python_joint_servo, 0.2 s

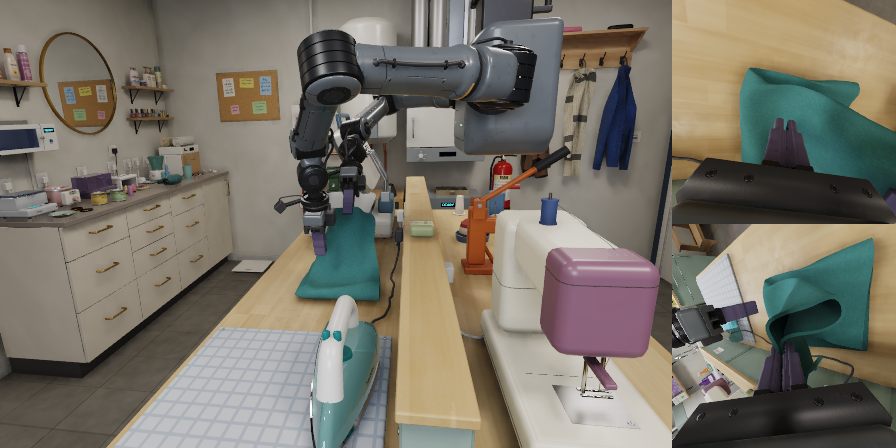R joints 91 48 -113 123 -33 2 -20, 382 -42 188, 0 65 -76, 0 -76 -65, 6. L joints 96 34 -119 109 -50 1 -17, 435 103 121, 0 -25 -97, 0 -97 25, 4. Torso joints 629. Base. Camera 210 1111 452, 17 -95 -25, -99 -17 -3
right.servo_j([1.591, 0.835, -1.969, 2.143, -0.572, 0.042, -0.349])
right.gripper.move(0.006)
left.servo_j([1.673, 0.586, -2.086, 1.897, -0.864, 0.014, -0.301])
left.gripper.move(0.004)
torso.move(0.629)
base.move(0.000, 0.000, 0.000)

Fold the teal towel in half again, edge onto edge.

right.servo_j([1.555, 0.877, -1.964, 2.135, -0.508, 0.080, -0.403])
right.gripper.move(0.005)
left.gripper.move(0.007)
